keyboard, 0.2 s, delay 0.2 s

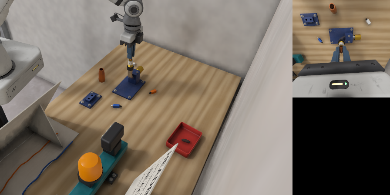R -11 660 925, 0 100 0, 43 0 90, 10. Base. Camera 852, 6 70 71, 100 -8 0

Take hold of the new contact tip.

> s1 e26 x10
